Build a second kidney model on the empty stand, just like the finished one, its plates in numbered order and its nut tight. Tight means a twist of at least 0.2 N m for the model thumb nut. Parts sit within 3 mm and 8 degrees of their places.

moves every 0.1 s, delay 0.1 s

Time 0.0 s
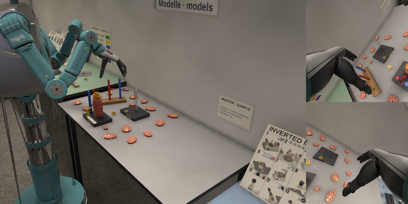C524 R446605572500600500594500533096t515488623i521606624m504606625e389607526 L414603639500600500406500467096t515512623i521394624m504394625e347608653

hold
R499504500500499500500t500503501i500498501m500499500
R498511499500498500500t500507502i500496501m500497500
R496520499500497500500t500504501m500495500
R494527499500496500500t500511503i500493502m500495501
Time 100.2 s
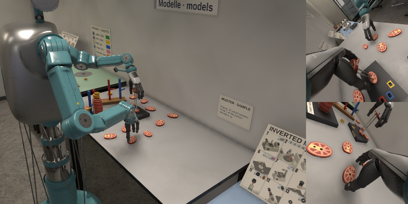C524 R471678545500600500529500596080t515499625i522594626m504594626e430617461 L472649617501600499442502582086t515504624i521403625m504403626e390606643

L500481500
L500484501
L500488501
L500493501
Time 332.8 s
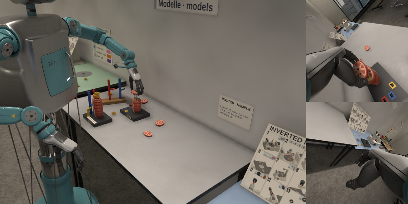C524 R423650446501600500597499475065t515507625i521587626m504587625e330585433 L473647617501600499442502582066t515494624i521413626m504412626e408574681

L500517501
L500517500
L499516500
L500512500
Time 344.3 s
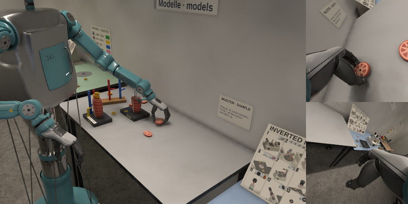C524 R423644446501600500597499475065t515507625i521587626m504587625e328585437 L510681592501600500403501524046t515488624i521427625m504427625e427603627

L500494500
L501486500500499500500
L502477500500498500500e499497515
L502471500500498500500e500496517
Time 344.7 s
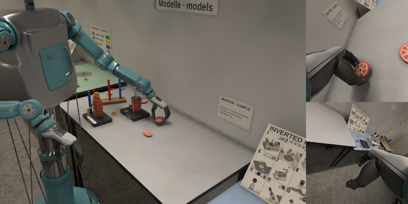C524 R423644446501600500597499475065t515507625i521587626m504587625e328585437 L510675592501600500403501523046t515488624i521427625m504427625e426602630

L501464500500497500500e499495518
L499460500500496500500
L497460502500494500500
L495462505500492500500
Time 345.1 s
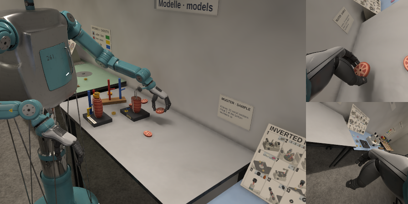C524 R423644446501600500597499475065t515507625i521587626m504587625e328585437 L510659592501600500401501517046t515488624i521427625m504427625e426600638

L492464510500490500500t499485498m501506498
L489465513500487501500
L487466516500485501500
L485468517500485501500
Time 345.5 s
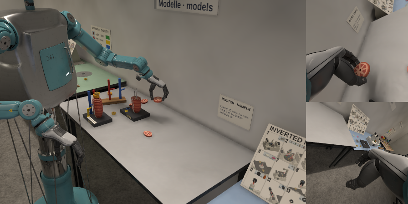C524 R423644446501600500597499475065t515507625i521587626m504587625e328585437 L505644597501600500400501499046t514488624i521427625m504427625e424599644

L483471518500485501500
L481474519501484501500
L478480518501484501500e493497512
L476486518501484501500
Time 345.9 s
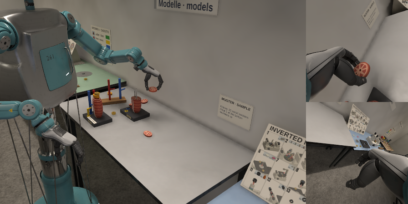C524 R423644446501600500597499475065t515507625i521587626m504587625e328585437 L497633605501600500403501476046t514488624i521427625m504427625e421598649

L475492518501485501500
L475497518501486501500
L477499516502487501500t502485498m500507498
L478500514502488501500
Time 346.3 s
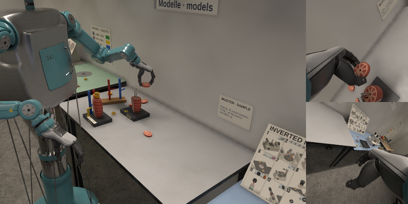C524 R423644446501600500597499475065t515507625i521587626m504587625e328585437 L487630612500600502410501456046t514488624i521427625m504427625e415599653

L480499513501490501500
L482499512501491501500
L485499511501492501500
L488499509501493500500
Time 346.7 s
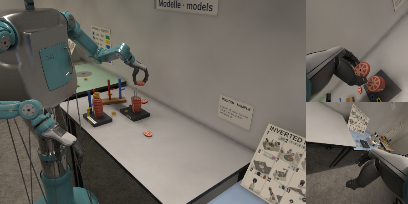C524 R423644446501600500597499475065t515507625i521587626m504587625e328585437 L479630618499600503417501444046t515488624i521427625m504427625e411600656

L490500507501495500500
L491500506500496501500
L493500504500497501500
L496499503500497500500
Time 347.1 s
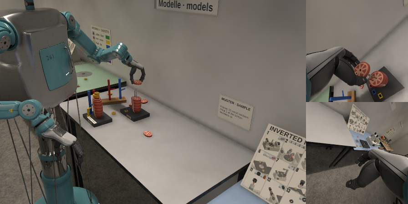C524 R423644446501600500597499475065t515507625i521587626m504587625e328585437 L475630620499600503421501439046t515488624i521427625m504427625e409600657

hold
hold
hold
L499503498
L499506496
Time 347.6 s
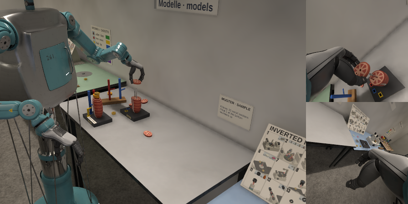C524 R423644446501600500597499475065t515507625i521587626m504587625e328585437 L475629621499600503422501438046t515488624i521427625m504427625e409601657

L499509494
L499511494
L499512496
L500511498e498501501
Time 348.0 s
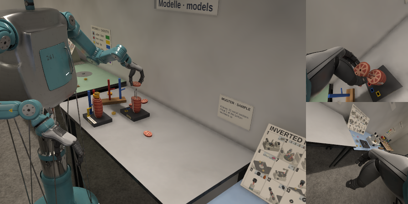C524 R423644446501600500597499475065t515507625i521587626m504587625e328585437 L474633618499600503422501438046t515488624i521427625m504427625e408602655

L500508499499500500500
L501504500
L500502500
hold
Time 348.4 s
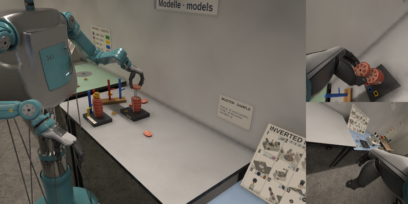C524 R423644446501600500597499475065t515507625i521587626m504587625e328585437 L474636618499600503422501438046t515488624i521427625m504427625e407602655

L499501500
hold
L500500500t500485499i500509499
hold
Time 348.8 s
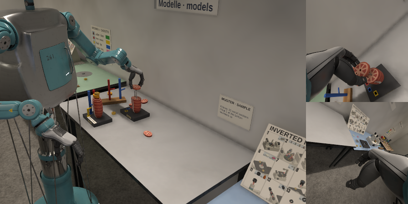C524 R423644446501600500597499475065t515507625i521587626m504587625e328585437 L474637618499600503422501438046t515488624i521427625m504427625e407602655

hold
L500500499
L500500499500500499500
L500501499
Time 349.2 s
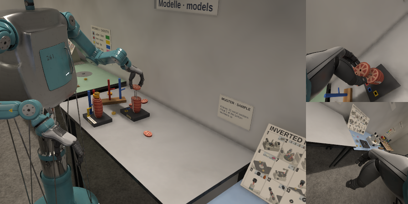C524 R423644446501600500597499475065t515507625i521587626m504587625e328585437 L474637618499600503422501438046t515488625i521428626m504427625e407603655

L500502500
L500502500
L500502500
L500502500
